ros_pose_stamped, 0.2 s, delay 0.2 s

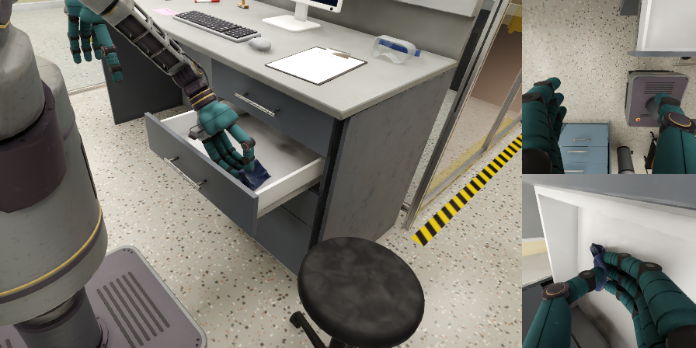R 646 6 629, 17 -62 -76, -20 74 -65, 1, tips 0 -25 230, 37 0 233, 0 4 235, -37 0 233. L 420 479 880, 0 0 -100, 0 -100 0, 202, tips 0 120 232, 37 -117 234, 0 -117 234, -37 -117 234. Camera 11 -722 1324, 56 57 -60, 74 -67 6
right_pose: {position: {x: 0.6462, y: 0.0056, z: 0.6293}, orientation: {x: -0.123, y: 0.931, z: -0.341, w: 0.046}}
right_gripper: {position: 0.0011}
right_thumb: {thumb_x: 0.0000, thumb_y: -0.0250, thumb_z: 0.2301}
right_index: {index_x: 0.0368, index_y: 0.0004, index_z: 0.2328}
right_middle: {middle_x: 0.0000, middle_y: 0.0044, middle_z: 0.2345}
right_ring: {ring_x: -0.0368, ring_y: 0.0002, ring_z: 0.2325}
left_pose: {position: {x: 0.4196, y: 0.4794, z: 0.8800}, orientation: {x: -1.000, y: 0.000, z: 0.001, w: 0.000}}
left_gripper: {position: 0.2017}
left_thumb: {thumb_x: 0.0000, thumb_y: 0.1195, thumb_z: 0.2318}
left_index: {index_x: 0.0368, index_y: -0.1169, index_z: 0.2345}
left_middle: {middle_x: 0.0000, middle_y: -0.1169, middle_z: 0.2345}
left_ring: {ring_x: -0.0368, ring_y: -0.1169, ring_z: 0.2345}

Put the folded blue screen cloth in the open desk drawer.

right_pose: {position: {x: 0.6436, y: 0.0170, z: 0.6245}, orientation: {x: -0.124, y: 0.932, z: -0.338, w: 0.047}}
right_gripper: {position: 0.0000}
right_thumb: {thumb_x: 0.0000, thumb_y: -0.0219, thumb_z: 0.2289}
right_index: {index_x: 0.0369, index_y: 0.0010, index_z: 0.2327}
right_middle: {middle_x: 0.0000, middle_y: 0.0001, middle_z: 0.2328}
right_ring: {ring_x: -0.0369, ring_y: 0.0002, ring_z: 0.2325}
left_pose: {position: {x: 0.4194, y: 0.4796, z: 0.8801}, orientation: {x: -1.000, y: 0.000, z: 0.000, w: 0.000}}
